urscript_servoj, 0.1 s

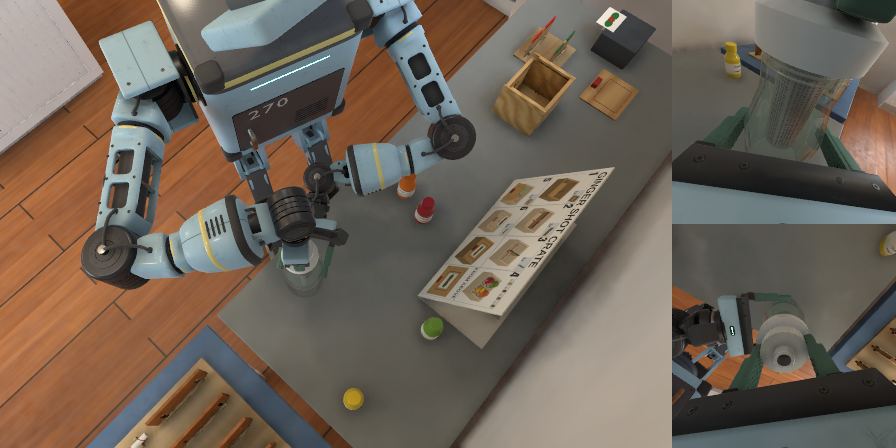R joints 99 36 -79 116 -89 99 -165, 393 -131 222, -1 0 -100, 90 -43 -1, 56. L joints 77 11 -109 112 -16 -67 93, 392 -131 100, 72 -60 -34, -64 -77 0, 93. Torso joints 494. Base. Camera 720 -220 1219, -32 17 -93, 47 88 0
servoj([1.7203, 0.6274, -1.3728, 2.0216, -1.5570, 1.7348, -2.8760]) # right
rq_move(125) # right
servoj([1.3386, 0.1861, -1.8964, 1.9625, -0.2736, -1.1727, 1.6166]) # left
rq_move(39) # left
set_torso([0.494])
set_base([0.000, 0.000, 0.0000])

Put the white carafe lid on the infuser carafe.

servoj([1.7167, 0.6280, -1.3751, 2.0227, -1.5621, 1.7318, -2.8760]) # right
rq_move(148) # right
rq_move(60) # left
